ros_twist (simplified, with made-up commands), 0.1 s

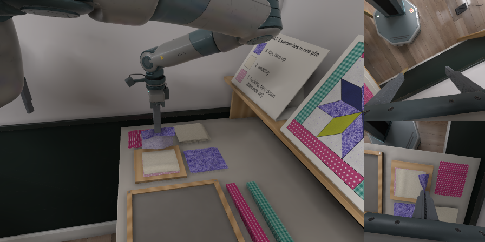R 511 -237 118, -1 0 -100, 95 32 -1, 2. L 443 277 193, 0 0 -100, 0 100 0, 128. Base. Camera -222 -439 598, 85 13 -51, 15 -99 1

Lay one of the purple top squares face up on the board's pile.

right_twist: {linear: {x: -0.077, y: -0.028, z: -0.082}, angular: {x: -0.08, y: 0.27, z: -0.03}}
right_gripper: {position: 0.004}
left_twist: {linear: {x: 0.000, y: 0.000, z: 0.000}, angular: {x: 0.00, y: 0.00, z: 0.00}}
left_gripper: {position: 0.128}
cmd_vel: {linear: {x: 0.000, y: 0.000}, angular: {z: 0.00}}
